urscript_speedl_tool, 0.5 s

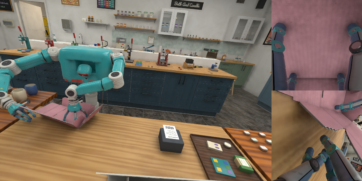R -634 548 645, 84 53 -13, 27 -60 -75, 0, tips 0 19 115, 18 0 131, 0 24 132, -18 0 131. L -374 575 707, 0 100 0, 89 0 45, 126, tips 0 74 123, 74 0 123, 0 -73 123, -73 0 123. Base. Camera 1387, 4 41 91, 100 -9 0

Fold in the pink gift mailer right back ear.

speedl(in_tool([0.033, -0.019, 0.007, 0.00, 0.00, 0.00]), a=5) # right
rq_move(255) # right
set_thumb([0.000, 0.000, 0.000]) # right
set_index([0.000, 0.000, 0.000]) # right
set_middle([0.000, 0.000, 0.000]) # right
set_ring([0.000, 0.000, 0.000]) # right
speedl(in_tool([0.000, 0.000, 0.000, 0.00, 0.00, 0.00]), a=5) # left
rq_move(0) # left
set_thumb([0.000, -0.003, 0.000]) # left
set_index([-0.002, 0.000, -0.001]) # left
set_middle([0.000, 0.000, 0.000]) # left
set_ring([0.002, 0.000, 0.001]) # left
set_base([0.000, 0.000, 0.000])
